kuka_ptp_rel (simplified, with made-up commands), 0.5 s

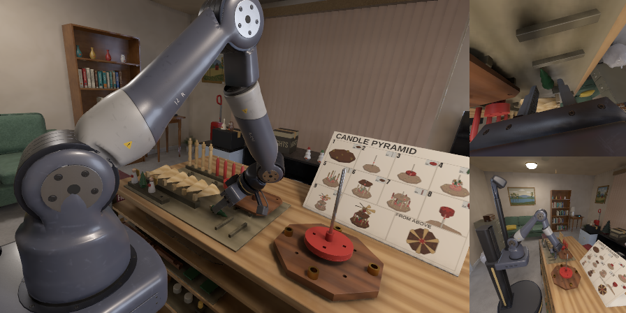R joints 15 52 96 46 59 35, 456 34 921, -5 65 -75, -100 -8 0, 40. Torso joints 589. Base. Camera -52 -377 1287, 77 57 -30, 61 -79 7

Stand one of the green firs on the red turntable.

PTP_REL {A1 -1.78, A2 2.11, A3 0.00, A4 1.76, A5 -1.86, A6 -1.22}
